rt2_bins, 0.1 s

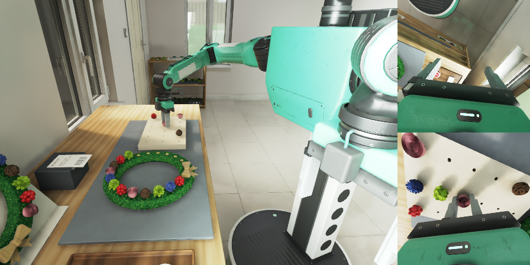R 468 -464 50, 0 0 -100, -21 98 0, 29. L 417 401 253, 0 0 -100, 0 100 0, 110. Base. Camera 677 544 485, -32 -84 -43, -94 35 1

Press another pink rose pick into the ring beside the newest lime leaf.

0 128 128 131 128 128 128 255 128 128 128 128 128 128 0 128 128 128
